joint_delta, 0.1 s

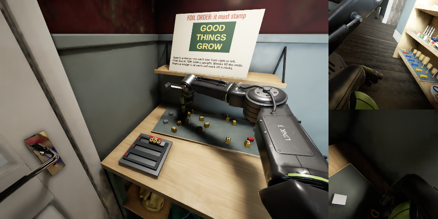R joints 107 46 -114 62 76 -63 56, 648 -435 912, -1 0 -100, 82 -57 -1, 17, tips 15 25 124, 15 69 126, 6 43 74, -10 40 66, -21 39 59. L joints 20 0 128 34 62 67 36, -62 380 401, -65 52 -56, 66 75 -7, 96, tips 15 12 123, 21 -106 124, 4 -106 125, -13 -107 122, -28 -104 102. Torso joints 305. Base. Head -26 31. Camera 102 -41 1298, 77 -38 -51, -44 -90 0

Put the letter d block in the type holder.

R484504499508488514514499t500500500i500499500m500500500r500500500l500500499 B500500500
